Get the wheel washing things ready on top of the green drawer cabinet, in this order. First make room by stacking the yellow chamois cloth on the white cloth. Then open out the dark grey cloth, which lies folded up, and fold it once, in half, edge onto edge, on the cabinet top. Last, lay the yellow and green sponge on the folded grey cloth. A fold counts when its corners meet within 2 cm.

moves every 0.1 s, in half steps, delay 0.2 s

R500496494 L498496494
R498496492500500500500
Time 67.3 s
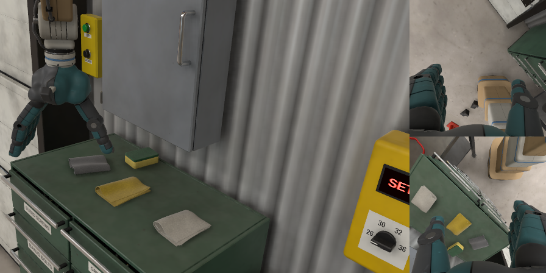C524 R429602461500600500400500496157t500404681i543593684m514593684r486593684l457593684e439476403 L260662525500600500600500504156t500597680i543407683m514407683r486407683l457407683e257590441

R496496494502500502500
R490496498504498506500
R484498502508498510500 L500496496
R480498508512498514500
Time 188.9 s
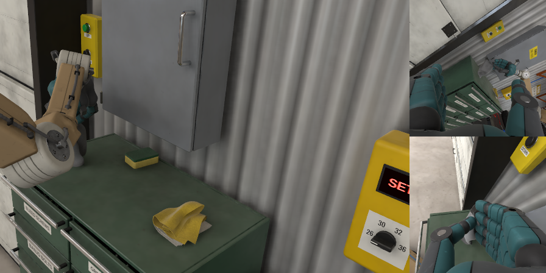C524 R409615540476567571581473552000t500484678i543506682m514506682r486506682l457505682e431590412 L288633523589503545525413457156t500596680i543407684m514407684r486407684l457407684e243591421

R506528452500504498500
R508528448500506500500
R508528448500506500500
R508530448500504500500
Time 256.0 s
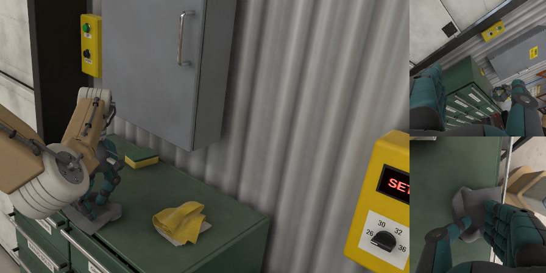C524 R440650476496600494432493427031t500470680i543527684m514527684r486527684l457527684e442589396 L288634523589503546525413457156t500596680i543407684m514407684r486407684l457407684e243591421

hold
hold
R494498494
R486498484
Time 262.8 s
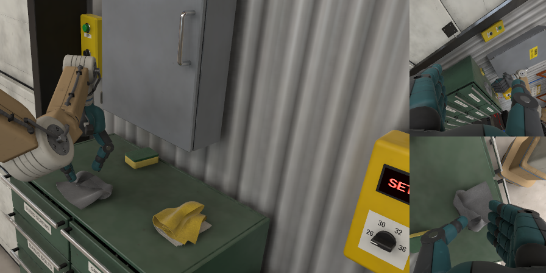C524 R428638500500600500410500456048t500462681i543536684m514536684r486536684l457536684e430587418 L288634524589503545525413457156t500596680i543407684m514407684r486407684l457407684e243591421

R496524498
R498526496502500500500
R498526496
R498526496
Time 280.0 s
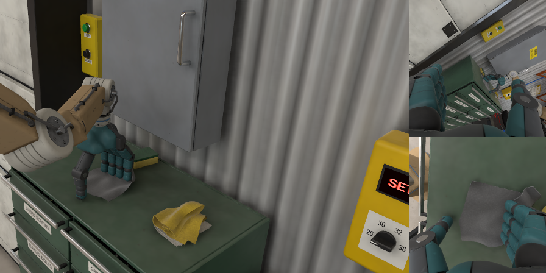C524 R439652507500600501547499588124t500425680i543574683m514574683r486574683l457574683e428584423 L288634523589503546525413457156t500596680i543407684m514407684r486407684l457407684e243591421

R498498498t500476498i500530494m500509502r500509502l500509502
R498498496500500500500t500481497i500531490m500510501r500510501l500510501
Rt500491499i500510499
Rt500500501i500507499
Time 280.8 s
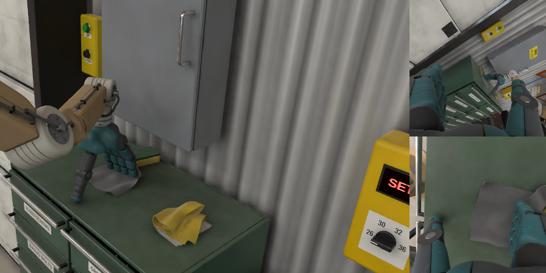C524 R439653508500600501547499588157t500401679i543595683m514595683r486595683l457595683e428584423 L288634523589503545525413457156t500596680i543407684m514407684r486407684l457407684e243591421

R498490498490500504500t500503502l500496502
R498492498490500504500t500502501l500495502
R496498496494500502500i500501500r500497501
R496502490t500505500i500494501m500493501r500493501l500492501
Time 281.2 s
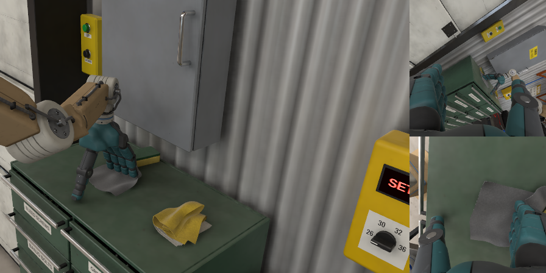C524 R439652508499600497547503588157t500404681i543595683m514595683r486595683l457595683e428582426 L288634523589503545525413457156t500596680i543407684m514407684r486407684l457407684e243591421

R494500482496500502500i500494500l500493500
R494498476t500509499i500489500m500489500r500489500l500489500
R494498476494500502500t500502500i500499500m500499500r500499500l500499500
R494498476494500502500t500508502i500496501m500496501r500496501l500496501
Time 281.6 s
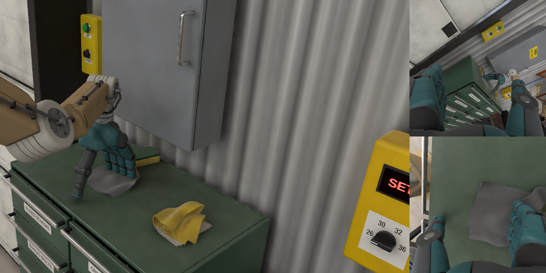C524 R438651506498600497547504588156t500408681i543590684m514590684r486590684l457590684e428582426 L288634523589503545525413457156t500596680i543407684m514407684r486407684l457407684e243591421

R494498476494500502500t500501499i500496500m500496500r500496500l500496500
R494498474494500502500t500507499i500489500m500489500r500489500l500489500
R494498474492500504500t500508498i500488500m500488500r500488500l500488500
R496498476t500509499i500488500m500488500r500488500l500488500
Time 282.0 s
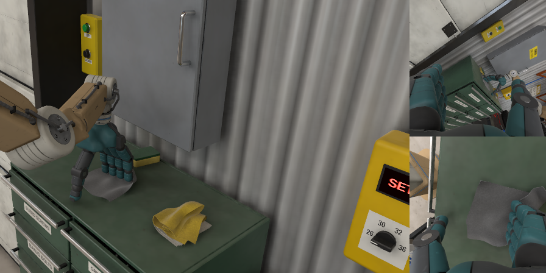C524 R437651503497600495547506588146t500414682i543585684m514585684r486585684l457585684e429583423 L288634523589503545525413457156t500596680i543407684m514407684r486407684l457407684e243591421

R496498476492502502500t500510499i500488500m500488500r500488500l500488500
R494498476492502502500t500511499i500488500m500488500r500488500l500488500
R494498476492500504500t500511499i500488500m500488500r500488500l500488500
R494498476492500504500t500511500i500487500m500487500r500487500l500487500
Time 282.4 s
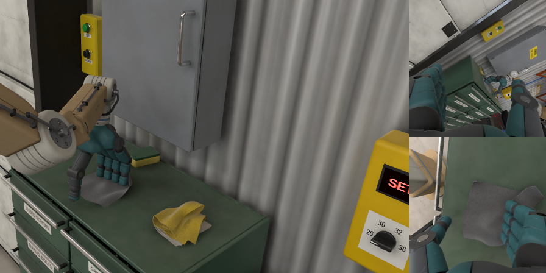C524 R436650498496600492547509588123t500423681i543572683m514572683r486572683l457572683e430585420 L288634523589503545525413457156t500596680i543407684m514407684r486407684l457407684e243591421

R494498476490500502500t500512500i500487500m500487500r500487500l500487500
R494498478490500502500t500513500i500487500m500487500r500487500l500487500
R494498478490500504500t500512500i500487500m500487500r500487500l500487500
R496498482492500504500t500512500i500495500m500495500r500495500l500495500
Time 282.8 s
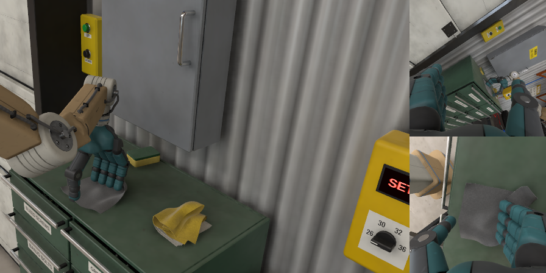C524 R435650494494599488547513587097t500435680i543558683m514558683r486558683l457558683e431585419 L288633523589503545525413457156t500596680i543407684m514407684r486407684l457407684e243591421

R498498488t500510500i500495500m500495500r500495500l500495500
R498498492496500500500t500505500i500497500m500497500r500497500l500497500
Rt500505500
R498498496t500506499i500497500m500497500r500497500l500497500
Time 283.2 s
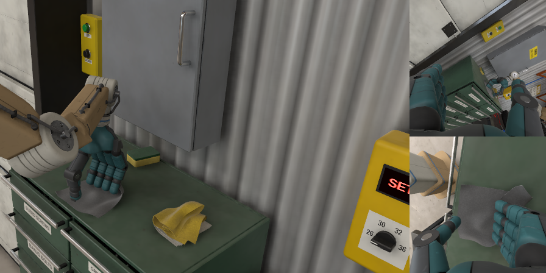C524 R435650492492599485546517587077t500447680i543549683m514549683r486549683l457549683e432585419 L288634523589503545525413457156t500596680i543407684m514407684r486407684l457407684e243591421

Rt500502500i500499500m500499500r500499500l500499500
Rt500506499i500497500m500497500r500497500l500497500
Rt500500501i500499500m500499500r500499500l500499500
R498484496
R498462496t500499500m500501500r500501500l500501500
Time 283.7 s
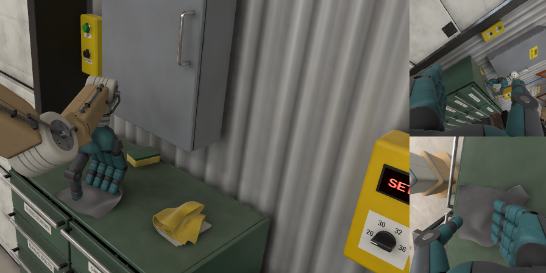C524 R435650492492598484546518587070t500451680i543547683m514547683r486547683l457547683e432585419 L288634523589503545525413457156t500596680i543407684m514407684r486407684l457407684e243591421

R504444494504502496500t500499500
R512440490510506492500
R520442484516510490500
R526444480520512488500
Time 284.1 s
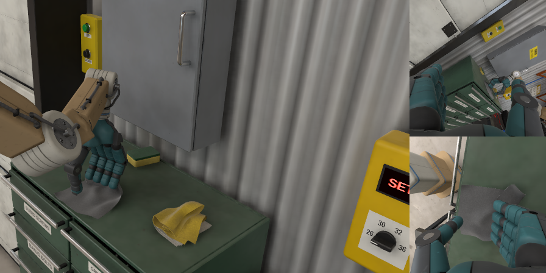C524 R436642492494599487548515587070t500451680i543546683m514546683r486546683l457546683e436584416 L288634524589503545525413457156t500596680i543407684m514407684r486407684l457407684e243591421

R520456482516508490500
R508478490508504496500
hold
hold
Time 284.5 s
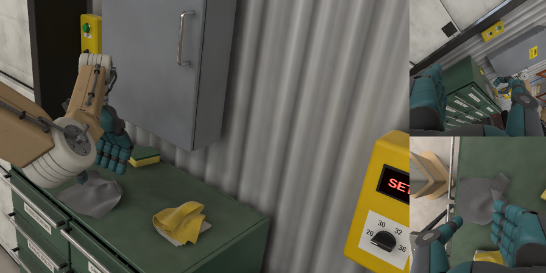C524 R440632489500600499554501584070t500451680i543546683m514546683r486546683l457546683e443583408 L288633523589503545525414456156t500596680i543407684m514407684r486407684l457407684e243591421

hold
R482510510502512498500t500498500i500502500m500502500r500502500l500502500
R468524522504526498500t500497500i500503500m500503500r500503500l500503500
R458530530504532498500t500496500i500504500m500504500r500504500l500504500
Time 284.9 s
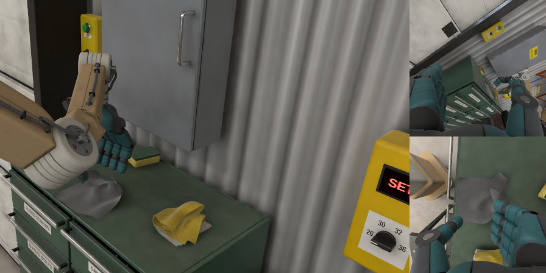C524 R440632489500600499554500584070t500451680i543546683m514546683r486546683l457546683e443583407 L288634524589503545525413457156t500596680i543407684m514407684r486407684l457407684e243591422

R456530528504530496500t500497500i500502500m500502500r500502500l500502500
R462530522504526496500t500496500i500503500m500503500r500503500l500503500
R472530516504520498500t500497500
R486530506502512498500
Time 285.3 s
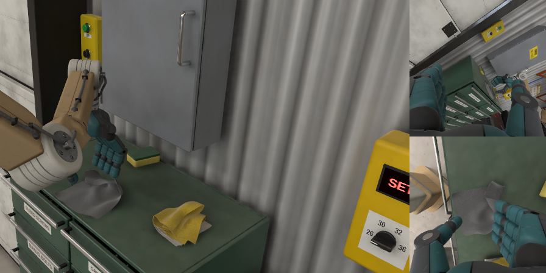C524 R433639495502600501571497571075t500448680i543549683m514549683r486549683l457549683e434588412 L288634523589503546525413457156t500596680i543407684m514407684r486407684l457407684e243591421

R494530500
R498530498502500500500
R498528496
R498516496
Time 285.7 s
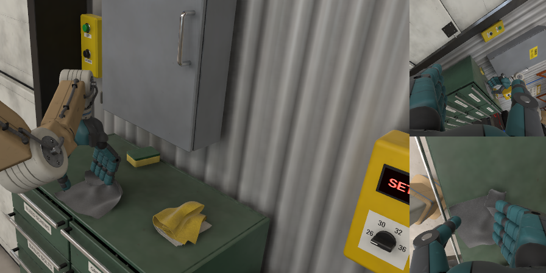C524 R429646498504600502578496563079t500446680i543551683m514551683r486551683l457551683e428591413 L288634523589503545525413457156t500596680i543407684m514407684r486407684l457407684e243591421

hold
hold
hold
hold
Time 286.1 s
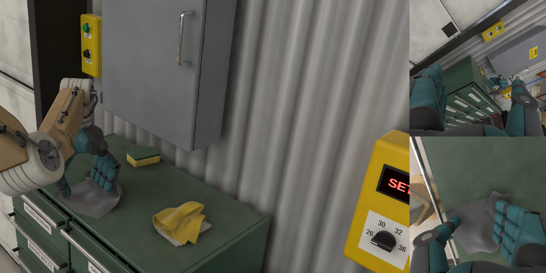C524 R429651498504600502577496563080t500446680i543551683m514551683r486551683l457551683e427592413 L288634523589503545525413457156t500596680i543407684m514407684r486407684l457407684e243591421

hold
R500498498
R500500498
R498500498
R498502498
hold
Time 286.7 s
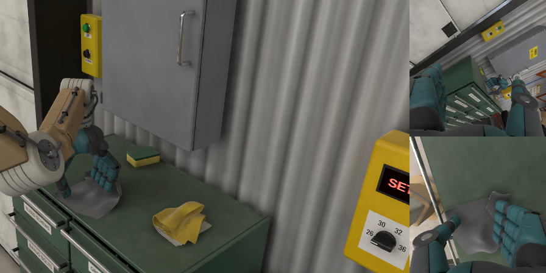C524 R429651498503600502577496563080t500446680i543551683m514551683r486551683l457551683e427592413 L288634523589503545525413457156t500596680i543407684m514407684r486407684l457407684e243591421

hold
hold
R498500496
hold
hold
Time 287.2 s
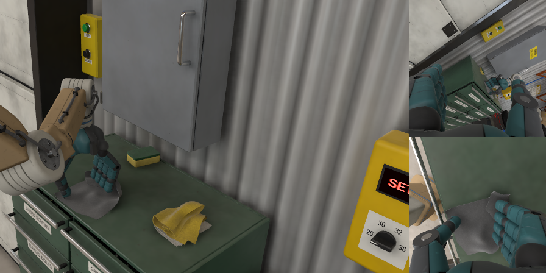C524 R429651498503600502577496563080t500445680i543551683m514551683r486551683l457551683e427592413 L288634523589503545525413457156t500596680i543407684m514407684r486407684l457407684e243591422

R500502496500500500500
R500502496500500502500
R500502496498500502500
hold
hold
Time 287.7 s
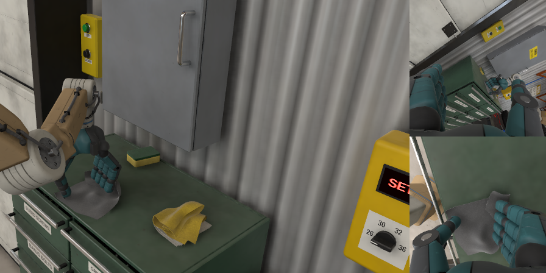C524 R429651498502600501577498563080t500446680i543551683m514551683r486551683l457551683e427591413 L288634523589503545525413457156t500596680i543407684m514407684r486407684l457407684e243591421

R498500496
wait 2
R498502496502500500500
hold
R498502496500500500500
hold
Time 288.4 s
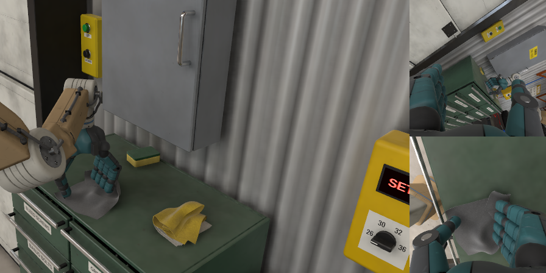C524 R429652498501600501578499563080t500446680i543551683m514551683r486551683l457551683e427591414 L288634523589503545525413457156t500596680i543407684m514407684r486407684l457407684e243591421

Rt500500501
hold
Rm500501501
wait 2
R498502496500500500500
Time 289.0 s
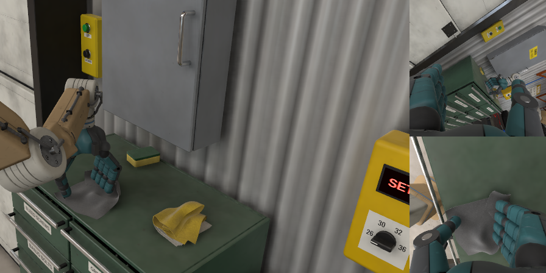C524 R429652498500600500577500563080t500446681i543551683m514551683r486551683l457551683e427591414 L288634523589503545525413457156t500596680i543407684m514407684r486407684l457407684e243591421

R500502496500500502500
Rt500499500
R498502496
R498502496498502500500
hold
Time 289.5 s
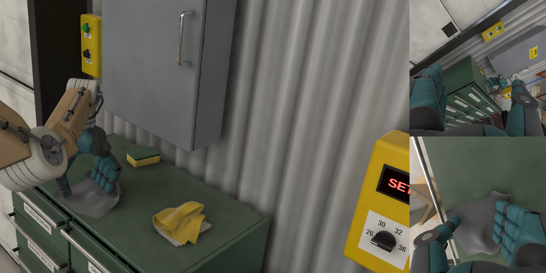C524 R430652498499600500577501563080t500446681i543551683m514551683r486551683l457551683e428590414 L288634523589503545525413457156t500596680i543407684m514407684r486407684l457407684e243591421

hold
Rt500500499
Ri500500501r500500501
hold
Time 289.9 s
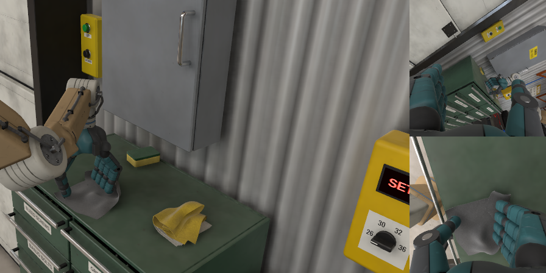C524 R430652498499600500578501563080t500445681i543551683m514551683r486551683l457551683e428590415 L288634523589503545525413457156t500596680i543407684m514407684r486407684l457407684e243591421

hold
hold
R498502496500500500500
hold
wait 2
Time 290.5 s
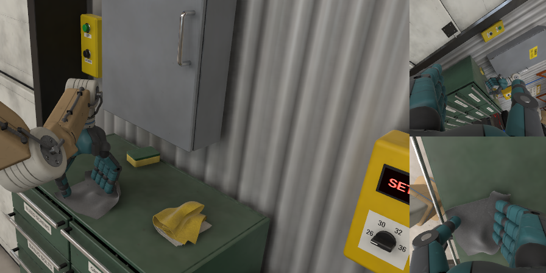C524 R430652498500600501578499563080t500446680i543551684m514551684r486551684l457551684e428591414 L288634523589503545525413457156t500596680i543407684m514407684r486407684l457407684e243591421

Rt500500501
hold
hold
R498500496
hold
R498502496500500498500
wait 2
R498500496
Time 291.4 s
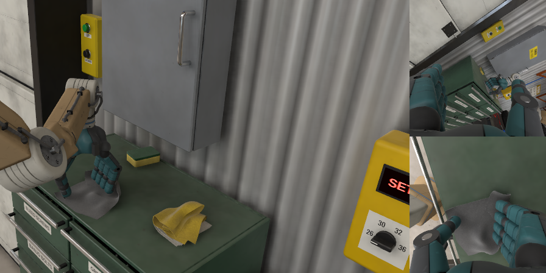C524 R430652498500600501578499563080t500446681i543551684m514551684r486551684l457551684e428591414 L288633523589503545525413457156t500596680i543407684m514407684r486407684l457407684e243591421

hold
Ri500500499
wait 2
R500500498t500493499i500506500m500507500r500506500l500506500
R506502502t500492499m500509500
R510502504t500492499
R510502504500500500500t500487500i500509500m500512500r500508500l500508500
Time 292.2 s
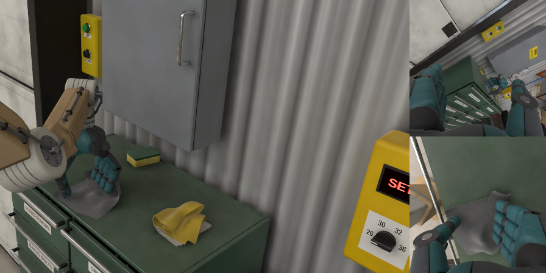C524 R430652498500600500578500563081t500445681i543552684m514552684r486552684l457552684e428591414 L288634523589503545525413457156t500596680i543407684m514407684r486407684l457407684e243591421

R510502504t500491500i500506500m500509500r500504500l500504500
R510502506t500486500i500512500m500515500r500510500l500508500
R508500504i500514499m500517499r500512500l500509500
Rt500494500i500514499m500517498r500512499
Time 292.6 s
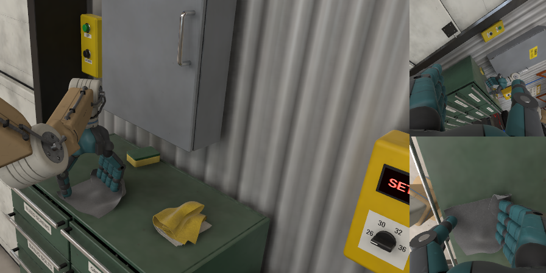C524 R432652500500600501578499563100t500435680i543560684m514560684r486560684l457560684e428589416 L288634523589503545525413457156t500596680i543407684m514407684r486407684l457407684e243591421

R500502496t500496500i500511499m500514498
Rr500501500
Ri500502500r500498500
Rt500503500i500499500m500501500l500497500
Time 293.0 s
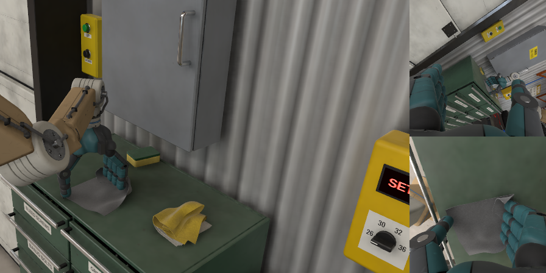C524 R433652501500600501578499563119t500428680i543572683m514572683r486572683l457572683e428589417 L288634524589503545525413457156t500596680i543407684m514407684r486407684l457407684e243591421

R500500496t500508501i500496501m500496501r500495501l500495501
Rt500513501i500494501m500494501r500493501l500493501
Rt500512501i500493501m500493501
Rt500508500
Rt500503500r500496500l500496500
